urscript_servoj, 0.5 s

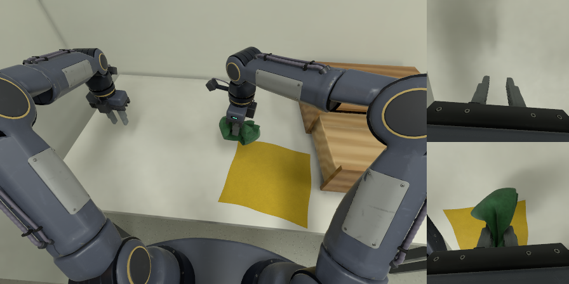R joints -16 38 22 82 -31 77 -30, 478 -21 154, 1 -1 -100, 97 -24 1, 16. L joints 15 27 0 78 -21 71 -10, 504 390 121, 0 1 -100, -2 -100 -1, 30. Torso joints 430. Base. Camera 48 9 636, 61 6 -79, 10 -99 0
servoj([-0.2740, 0.6701, 0.3877, 1.4238, -0.5487, 1.3387, -0.5207]) # right
rq_move(218) # right
servoj([0.2657, 0.4771, 0.0058, 1.3573, -0.3685, 1.2310, -0.1720]) # left
rq_move(185) # left
set_torso([0.430])
set_base([0.000, 0.000, 0.0000])

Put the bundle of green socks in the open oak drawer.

servoj([0.0133, 0.4826, 0.3637, 1.5149, -0.5467, 1.3398, -0.9322]) # right
rq_move(236) # right
servoj([0.0881, 0.3512, 0.0402, 1.6785, -0.4106, 1.1239, 0.0730]) # left
rq_move(180) # left
set_base([0.000, 0.000, -0.0003])
